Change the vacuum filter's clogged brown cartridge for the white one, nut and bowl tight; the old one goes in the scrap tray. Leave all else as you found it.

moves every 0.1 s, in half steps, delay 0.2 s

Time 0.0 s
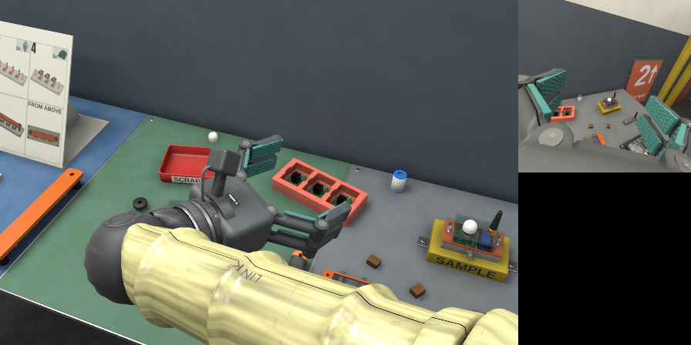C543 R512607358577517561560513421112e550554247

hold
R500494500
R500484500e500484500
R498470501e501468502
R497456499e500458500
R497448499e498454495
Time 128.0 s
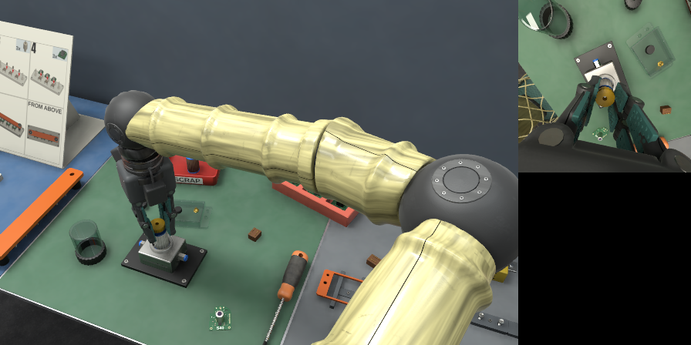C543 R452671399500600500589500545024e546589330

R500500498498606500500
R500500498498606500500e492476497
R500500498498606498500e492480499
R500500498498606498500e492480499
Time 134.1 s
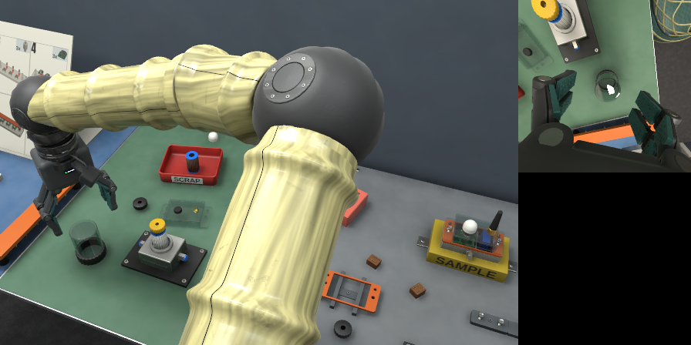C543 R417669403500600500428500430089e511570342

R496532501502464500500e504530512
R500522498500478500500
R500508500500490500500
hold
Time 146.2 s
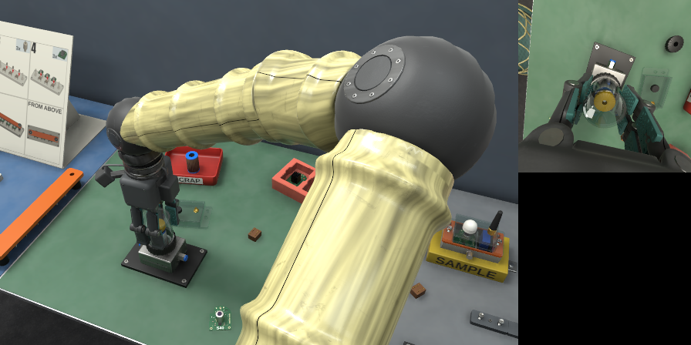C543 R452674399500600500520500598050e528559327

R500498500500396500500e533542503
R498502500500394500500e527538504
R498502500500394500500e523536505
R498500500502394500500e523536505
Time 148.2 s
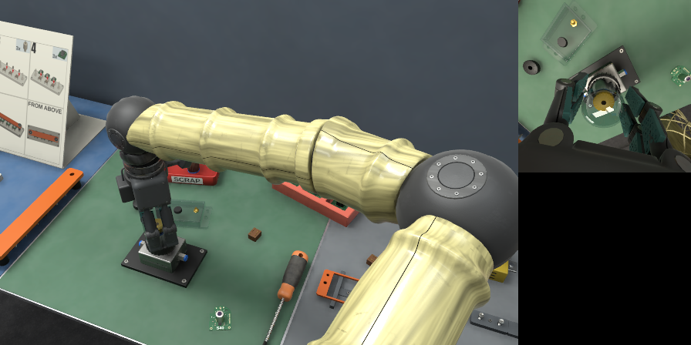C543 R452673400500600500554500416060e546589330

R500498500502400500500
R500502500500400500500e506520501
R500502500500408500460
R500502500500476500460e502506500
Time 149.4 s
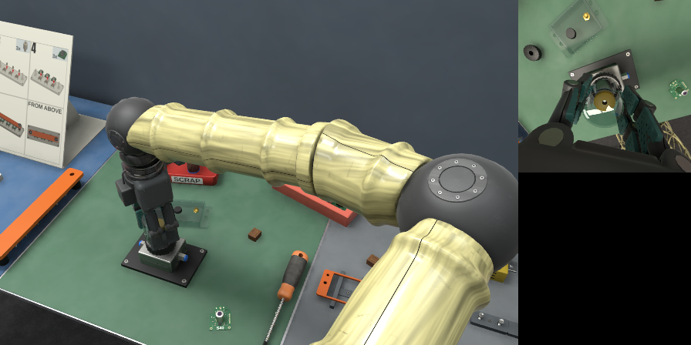C543 R451674400500600501537501407048e545588330

R502502498498606500500
R502502498498606500500e490480499
R502502498498606500500e492482499
R502502498498606500500
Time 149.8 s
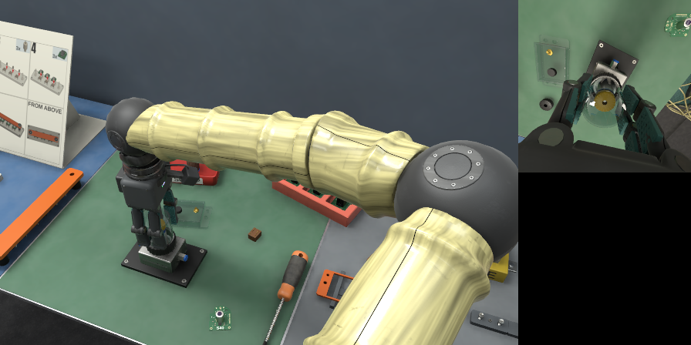C543 R451674400500600501459501409048e544584330

R502502498498606500500e488478500
R502502498498604500500
R502504498498604502500e490478497
R502504498498606502500e492480497
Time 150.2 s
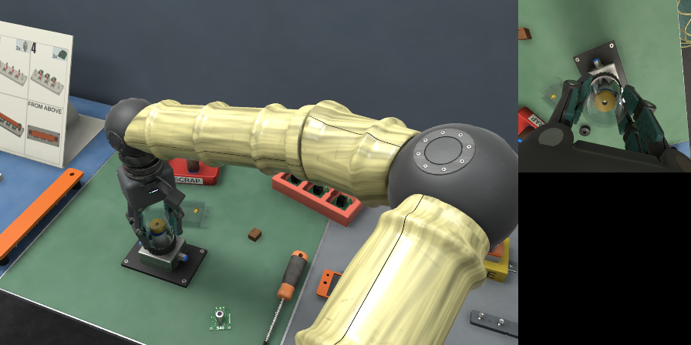C543 R451674400500600501406501465048e541578329

R502504498498606502500
R502504498498606502500e487472496
R502504498498604502500e488478498
R500504498498604502500e485474496
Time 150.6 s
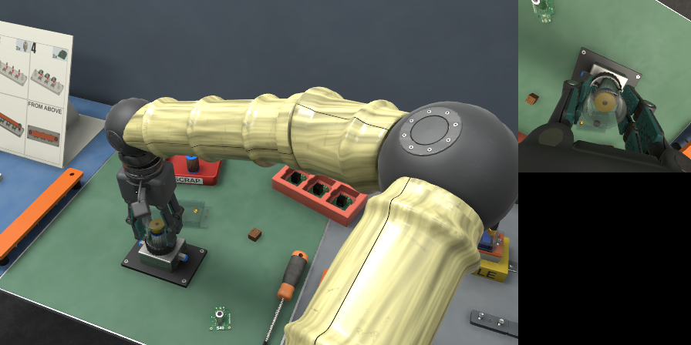C543 R452674400501600501410500543048e538572329

R500504498500606502500e481470497
R500504498500606500500e479468497
R500504498500604500500
R500504498500604500500e471464496
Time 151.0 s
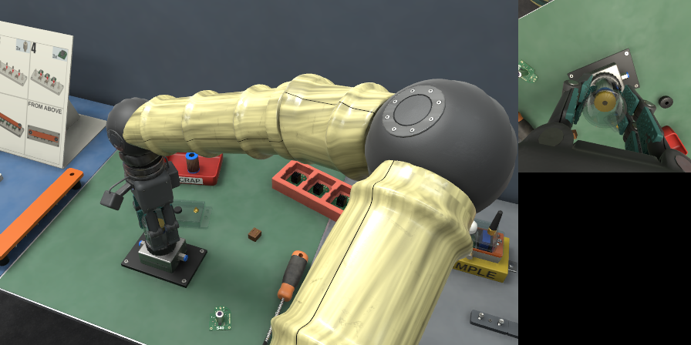C543 R452674400500600500467500594048e534566328

R500504498500582500500
R500504498500538500500
hold
hold
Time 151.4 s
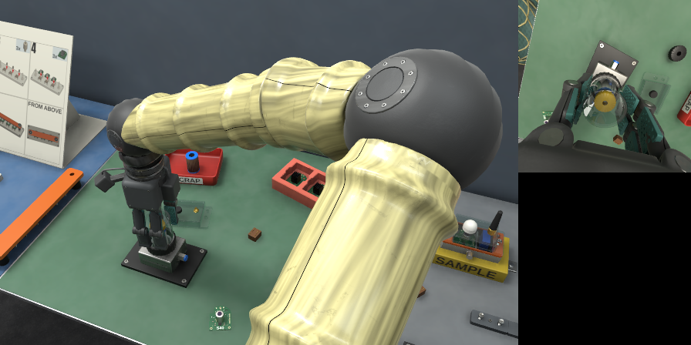C543 R452674399500600501523500597048e529560327

R500500500500500500500
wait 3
R500502500500454498511e513518504
R500504498500408498500
R500504498500392500500e529540504
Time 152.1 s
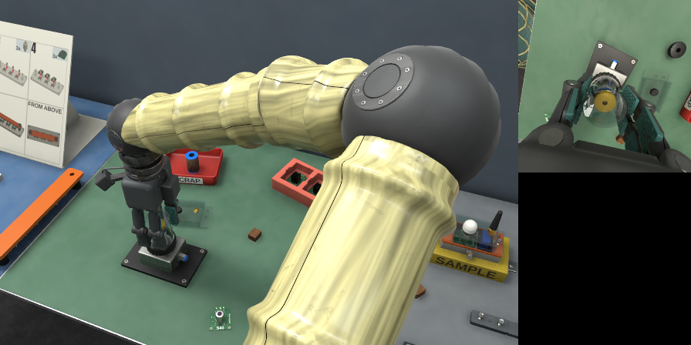C543 R452674399500600501519499598048e530561328

R500504498500392500500e531544504
R500504498500394500500e525542506
R498500500500394500500e523536505
R498500500500394500500
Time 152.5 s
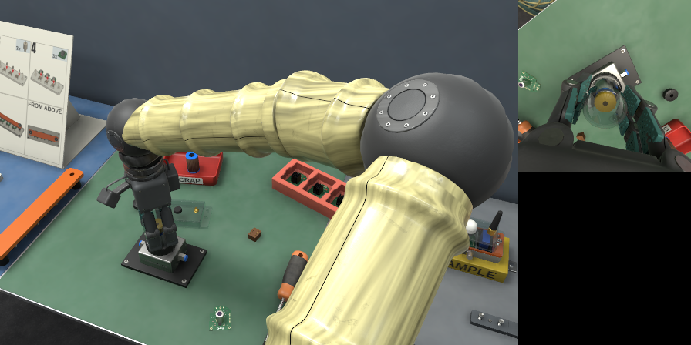C543 R452675399500600500443500582060e536569328

R500500500500396500500e518530501
R500498500500396500500e520532501
R500500500500396500500
R500500500502396500500e514526502
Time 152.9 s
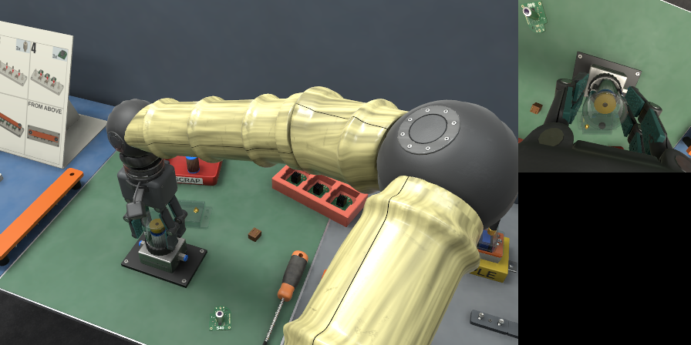C543 R452674399500600500401500517060e540576329

R498500498502396500500e514530502
R500500498500394498500e512528502
R500500500500394500500
R498500500500396500500e508522503
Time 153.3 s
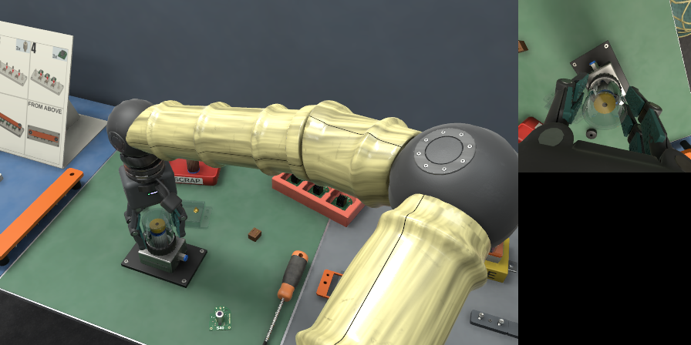C543 R452674399500600501419500441060e543582329

R498500500500396500500e510526503
R500500500502398500500
R500500500502398500500e508520501
R498498498500396500500
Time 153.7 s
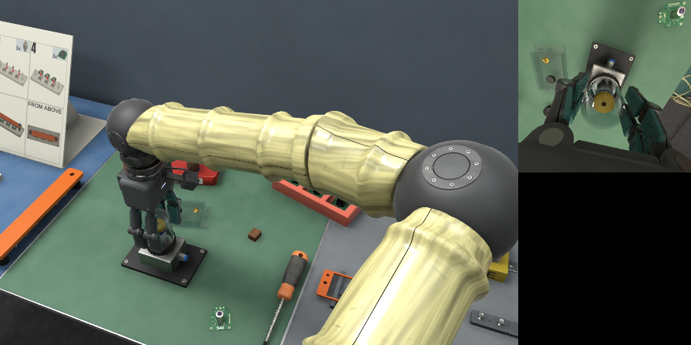C543 R452674399500600500485500401060e545586330

R500500500500396498500e507524503
R500500500500396498500
R500500500500398500500e506518501
R498498498500398500500
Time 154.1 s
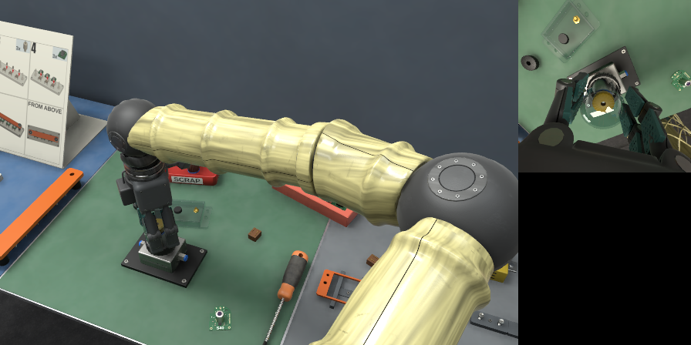C543 R452674399500600500559500420060e546591330

R500500498500400500500e508518499
R500500500500404500460
R500500500500462500460
R498498500500542500460e498496500
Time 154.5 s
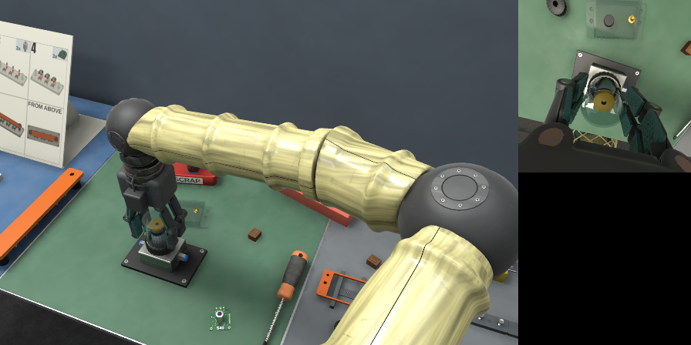C543 R452674399500600500599500483060e547594330

R502500500500588500460
R502500500500600500490e496486499
R502500500500602500490e498488498
R502500500500604500490
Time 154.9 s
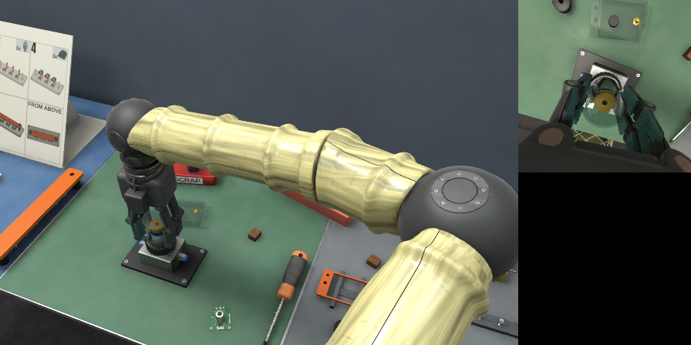C543 R451674399500600500589500454048e546592330

R502502500500606500500e494482499
R502502500500606500500
R504502499500606500500e495480497
R504502499500606500500e496486499
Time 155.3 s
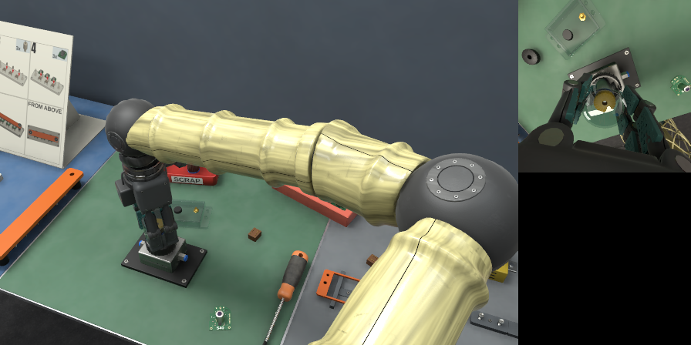C543 R451674400500600501531501405048e545588330

R504502497500606500500
R504502497500606500500e492476497
R504502497498606500500e493480497
R504502497498606500500e493480497
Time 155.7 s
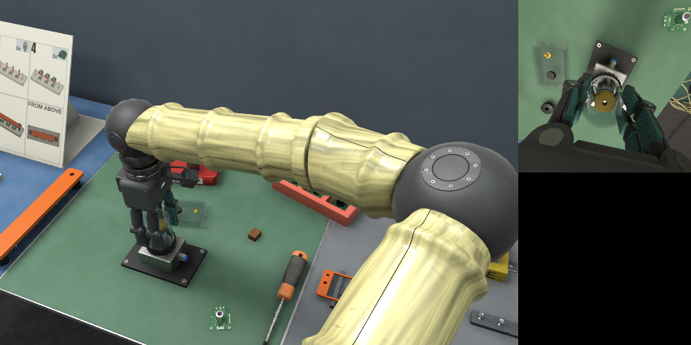C543 R451674400500600501454501411048e543583330

R503502495498606500500
R501504496498606500500e490476497
R501504496498606500500
R501504496498606502500e488476498
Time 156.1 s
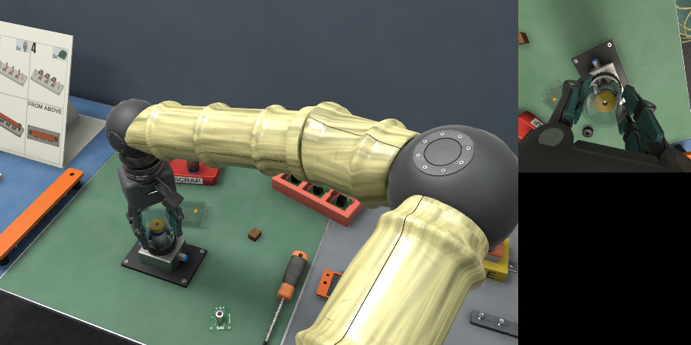C543 R451675400500600501404500471048e541578329

R501504496498604502500e490478497
R501504496498604502500e488476498
R499504496498606502500e483472496
R499504496498606502500e481472497
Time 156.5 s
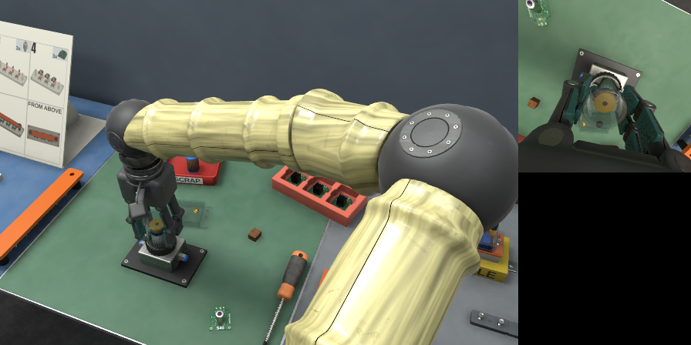C543 R452675400500600501412500547049e537572329

R499504496500606502500e481470497
R500504498500606502500
R498504498500606502500e473466498
R498504498500590500500
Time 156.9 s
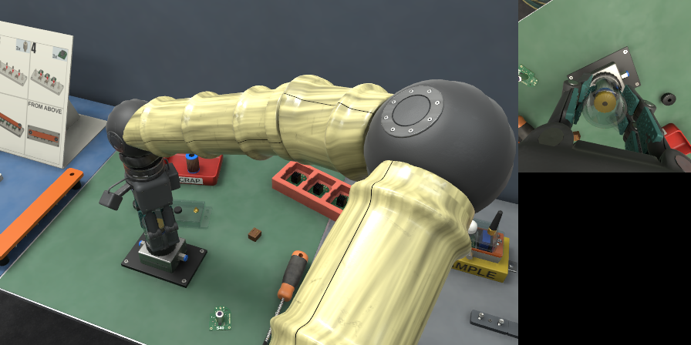C543 R452675400500600501472500596049e532565328

R498504498500548500500
hold
hold
R500500500
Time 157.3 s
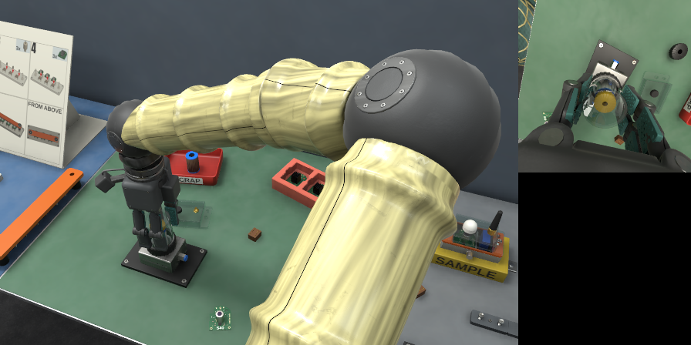C543 R452675399500600501523499597048e529560328

hold
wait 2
R498500500500492500511
R498502500500456500500e514518502
R498504500500418500500e525534504
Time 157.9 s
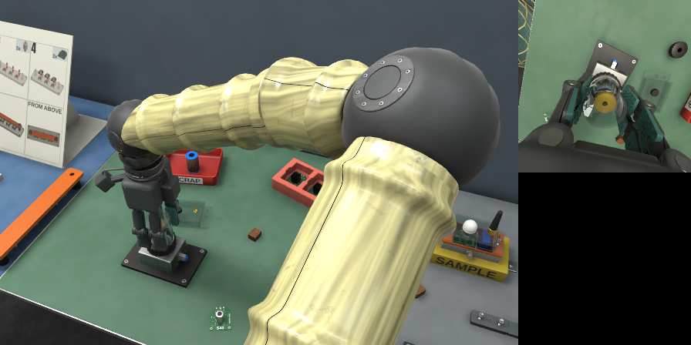C543 R452675399500600501522499597049e529560328

R500504500500398500500e529538504
R500500498500394500500e527536504
R500498498500394498500e525534502
R500500500500396500500
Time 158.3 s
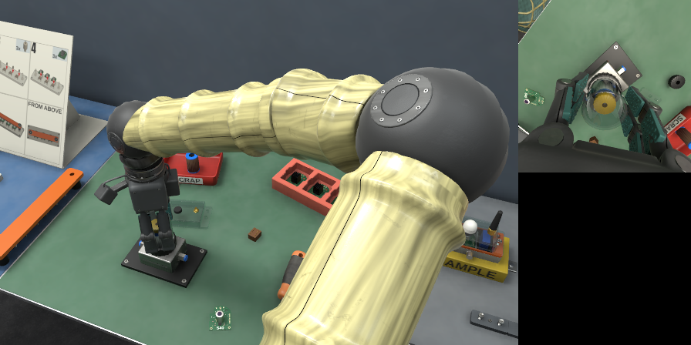C543 R452675400500600500461499592060e535568329

R500500500500396500500e519532503
R500500500500394500500e519534503
R498500500502394500500e516530502
R498500498502396500500e514528502
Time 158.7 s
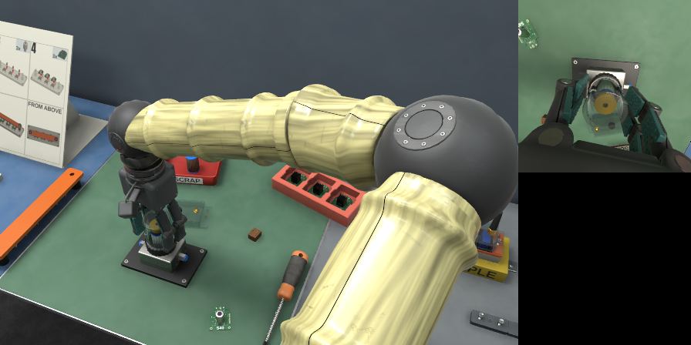C543 R452675399500600500407500537060e539575329

R500498498500396498500e514526502
R500500500500396500500
R500500502500396500500e510526503
R498500500500394500500
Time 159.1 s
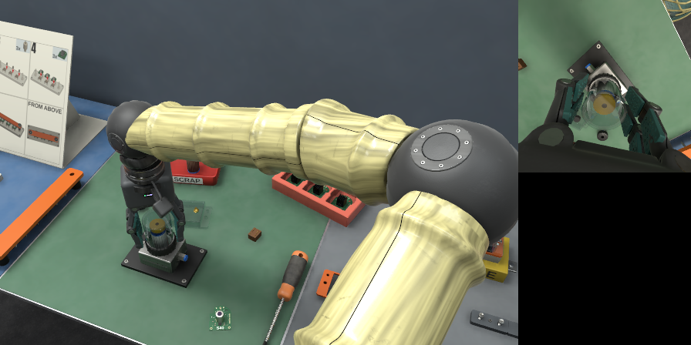C543 R452675399500600500409500459060e542580329

R498500498500396500500e508524503
R500498500502398500500
R500500500502400500500e510522501
R500500498500400500500
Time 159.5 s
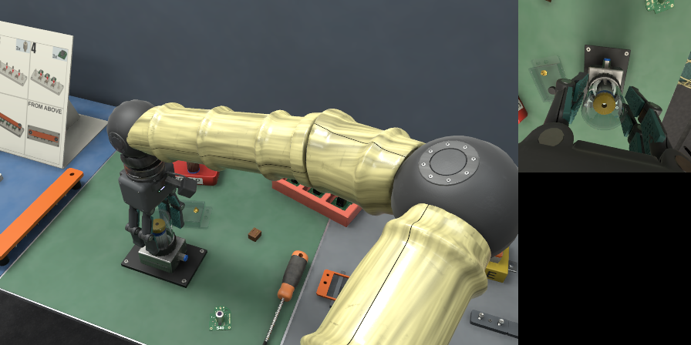C543 R451675399500600500465500406060e544585330

R500500498500398498500e508520501
R498500500502400500500
R498500500500400500500e506518501
R500498500500400500500e506520501
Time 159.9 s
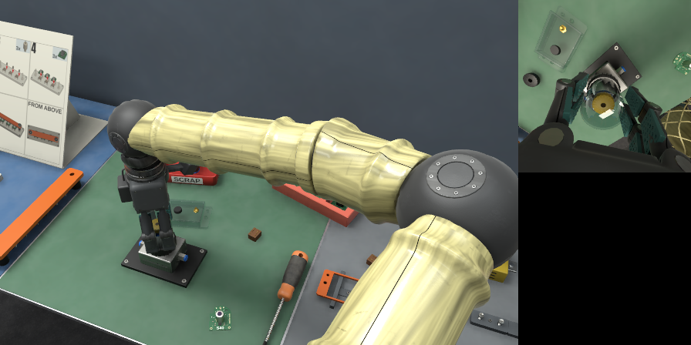C543 R452675399500600500540500408060e546590330

R500500500500400500500e506520501
R500500500500400500500
R500500500502400500500e504516501
R500500498502400500500
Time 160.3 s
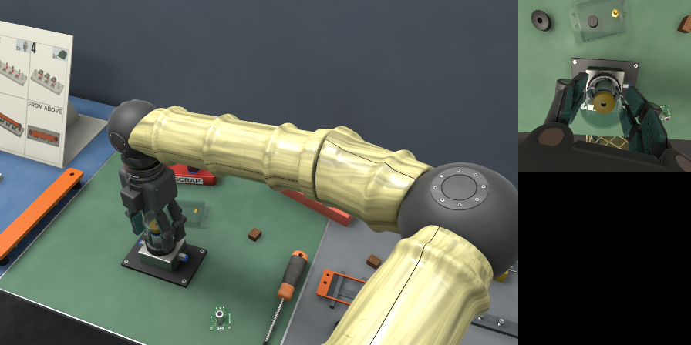C543 R452675399500600500592500461060e547593330

R500500498500400500500e504516501
R498498500500410500460
R498500500500446500460e500510502
R500498500500482500460
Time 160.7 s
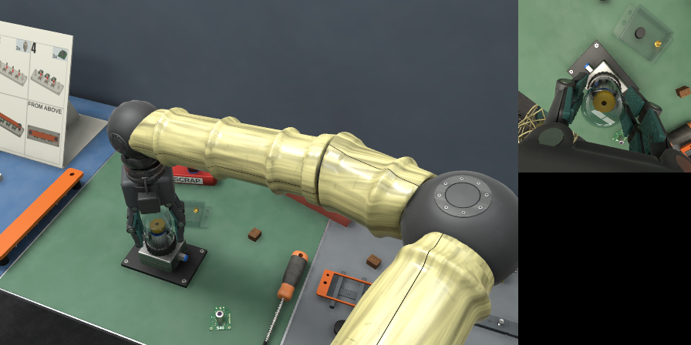C543 R452675399500600500594500534059e548596330

R500500500500498500490
R500500500500502500490
R500500500500502500490
hold
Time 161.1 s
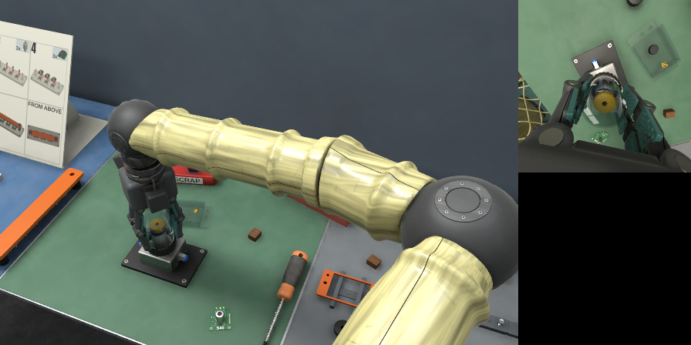C543 R452675399500600500587500549048e548597331

hold
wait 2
R500500500500542500500e498496500
R500500500500586500500e496490501
R500500500500602500500
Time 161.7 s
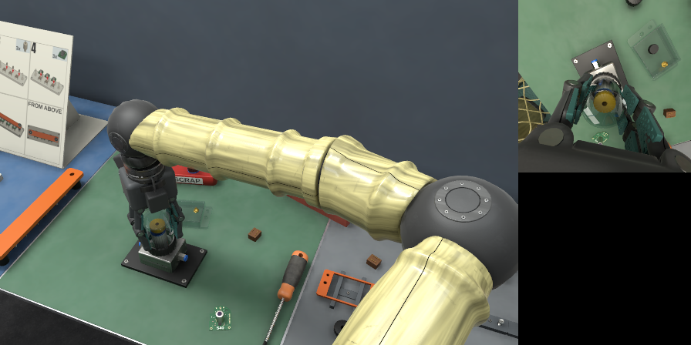C543 R452675399500600500593500537048e548596330

R500500500500604500500e496484499
R500500500500604500500
R500500500500604500500e496484499
R502500500500604500500e494488501
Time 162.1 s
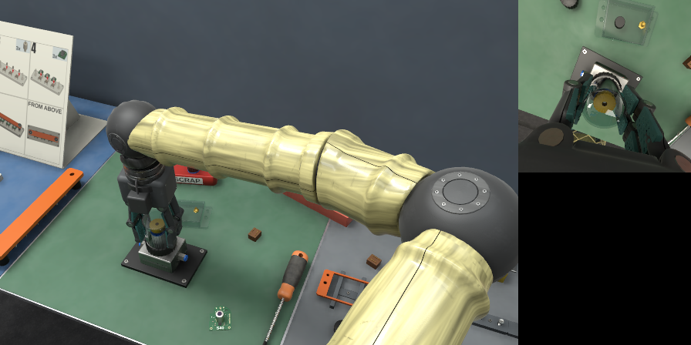C543 R451675399500600501592500462048e547593330

R502500500498602500500
R502500500498602500500e496484499
R502500500500602500500
R502502500500604498500e494482499
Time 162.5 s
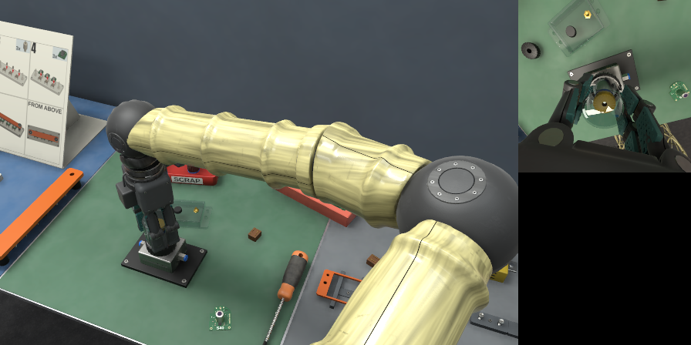C543 R451675399499600500539501408048e546590330

R502502500498604498500
R502502498498602500500e492480499
R502502498498602500500e492482499
R502502498498602500500e490480499
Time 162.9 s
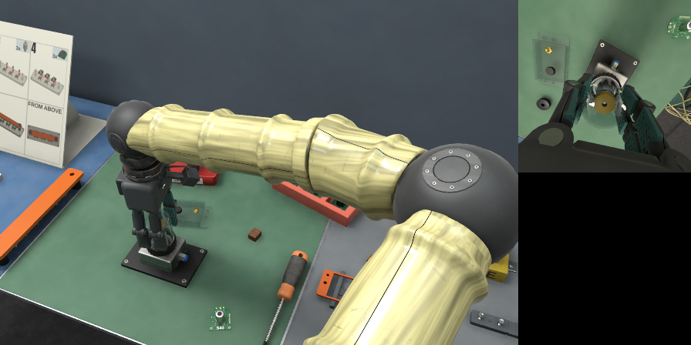C543 R451675400500600501463501407047e544585330

R502502498498604500500e490478499
R502502498498604500500e490478499
R502502498498602500500
R502502498498590500500e490480497
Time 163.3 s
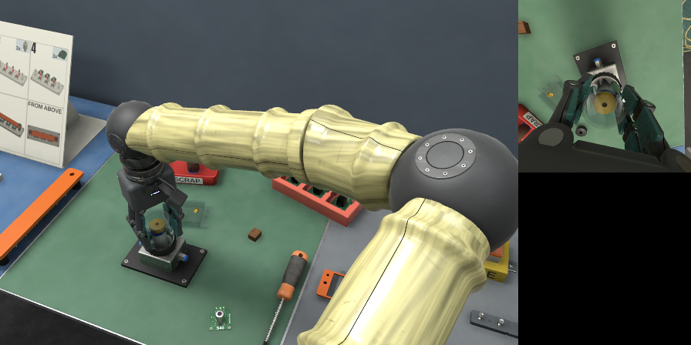C543 R451675400500600501408501460047e542580330

R502502498498570500500
R502502498498556502500
R502502498498552502500e496490499
R500502498498552500500
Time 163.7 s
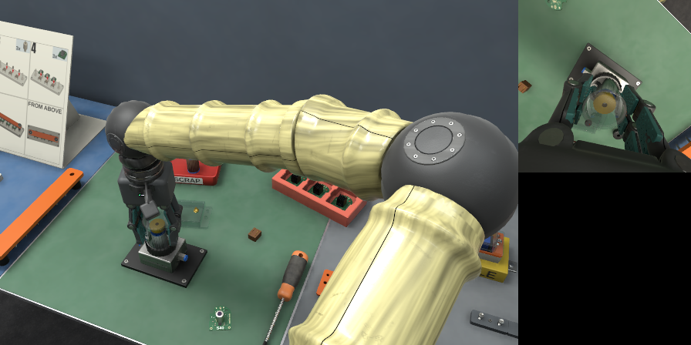C543 R452675400500600501401500515047e539576329

R500502498500552500500e496490499
R500502498500550500500
R500502498500552500500
R500502498500554502500e493486497
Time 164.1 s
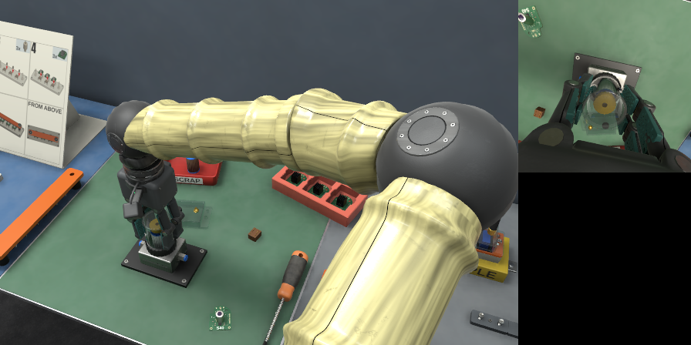C543 R452675400500600501414500551047e538573329

R500502498500552502500
R500502498500544500500
R500500498500532500500e496492501
R500500500500488500500
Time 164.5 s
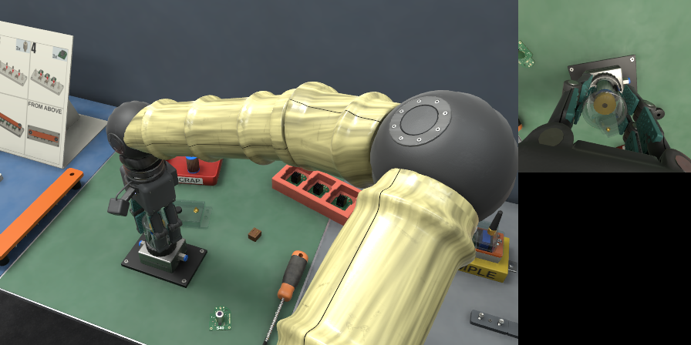C543 R452675400500600501436499577049e536570329

hold
hold
hold
hold
